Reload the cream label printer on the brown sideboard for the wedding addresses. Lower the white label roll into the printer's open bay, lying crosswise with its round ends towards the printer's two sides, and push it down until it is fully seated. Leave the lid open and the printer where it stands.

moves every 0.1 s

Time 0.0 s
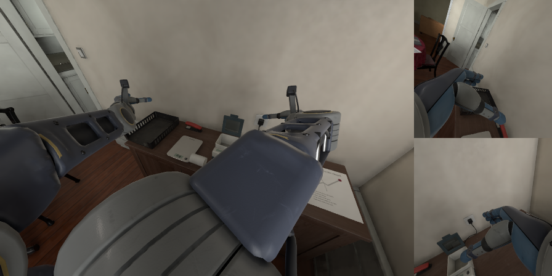C540 R560563356463545581592510537081t513490603i518589604m503589605r489590602e494530253 L435556374536521591593496464081t513510603i518411604m503411605r489410602e458524246

R500499499 L500499499t500499500i500501500m500501500r500501500
L504501501500502502500t500496501i500505501m500505500r500505500
L509505504500504506500
L514509506500506510500t500495501i500503501m500501500r500504500
L517512508499508512500t500498500i500501500m500502500
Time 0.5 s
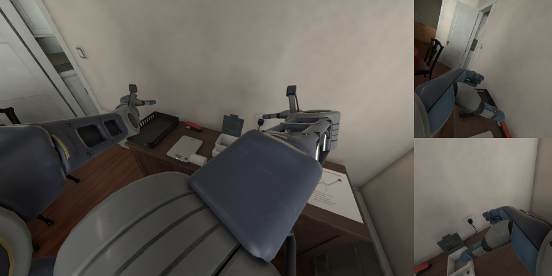C540 R560563356463545581592510537081t513490603i518589604m503589605r489590602e494530253 L439559376540526588591505458078t513506604i518416605m503414605r490415602e457524248

L520514509499510514500t500499500
R501500499 L521516509499510515500
L522518509500510515500
L523519508500511515500
L523520507499511515500
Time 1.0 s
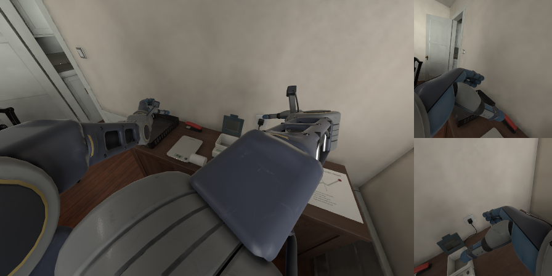C540 R560563356463545581592510537081t513490603i518589604m503589605r489590602e494530253 L452570381547539579576529441077t513506604i518416605m503416605r490415602e455524256

L522521506499510515500
L522523505499510515500
L522524504499511515500
L522525503499511515500
L521527502500511515500
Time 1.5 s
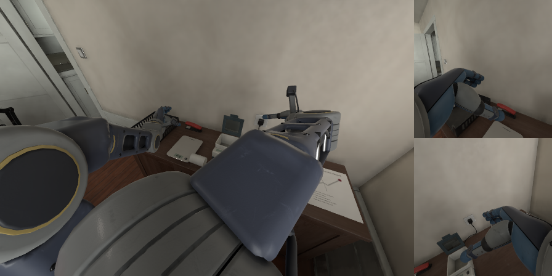C540 R560563356463545581592510537081t513490603i518589604m503589605r489590602e494530253 L463584384548555569551546427077t513506604i518416605m503416605r490415602e455525266

L520528501500510515500
L519529500499510515500
L519529498499511515500
L519530497499511515500
L518531496499510515500
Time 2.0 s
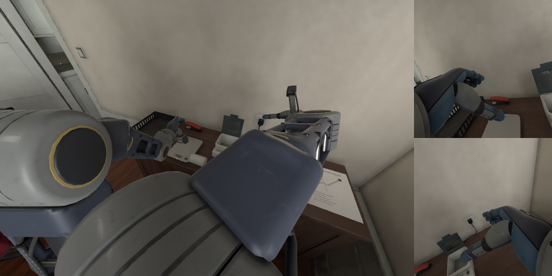C540 R560563356463545581592510537081t513490603i518589604m503589605r489590602e494530254 L474601384543569558521555419077t513506604i518416605m503416605r490415602e455528277

L517532496499510515500
L516532494499511515500
L515533493499511515500
L514533492499510515500
L513533492500510515500
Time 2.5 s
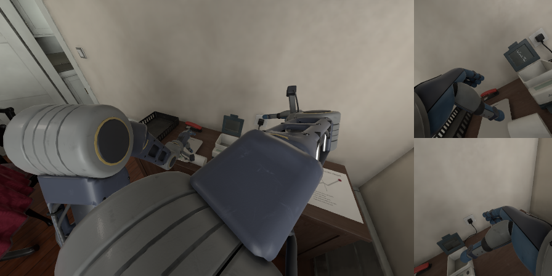C540 R560563356463545581592510537081t513490603i518589604m503589605r489590602e494530253 L482620380532581550489555418077t513506604i518416605m503416605r490415602e456532287

L511532491500510515500
L509529491499509513500
L507524491499508511500
L506519493499506509500
L505512495500504506500
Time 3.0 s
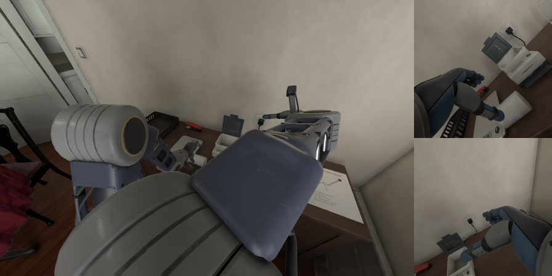C540 R560563356463545581592510537081t513490603i518589604m503589605r489590602e494530253 L485634376521587545465550420077t513506604i518416605m503416605r490415602e459536296

L502504497
hold
L500499499
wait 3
L500498498
hold
hold
